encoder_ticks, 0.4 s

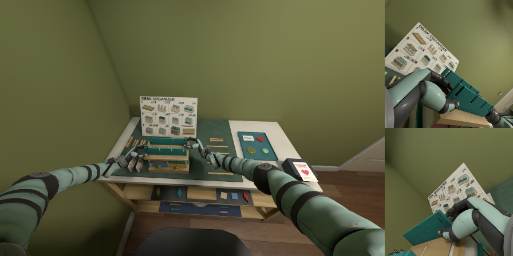R joints 56 11 -96 35 -97 -49 -67, 561 63 980, 5 100 0, 100 -5 2, 20, tips 12 23 104, 18 55 105, 3 55 105. L joints 41 51 -89 53 -115 -74 -41, 491 262 980, 2 -100 1, -100 -2 -3, 19, tips 12 -24 104, 18 -56 105, 3 -55 105. Torso joints 406. Base. Camera 82 5 1544, 73 3 -68, 4 -100 0
2686,2170,951,2450,946,1487,1288,20,12,23,104,18,55,105,3,55,105,2520,2630,1040,2650,735,1205,1577,19,12,-24,104,18,-56,105,3,-55,105,406,0,0,2048

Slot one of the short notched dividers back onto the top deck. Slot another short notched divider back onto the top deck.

2685,2198,953,2484,948,1487,1278,20,12,23,104,18,56,105,3,55,105,2518,2634,1041,2632,734,1185,1601,20,12,-24,104,18,-56,105,3,-55,105,406,0,0,2048
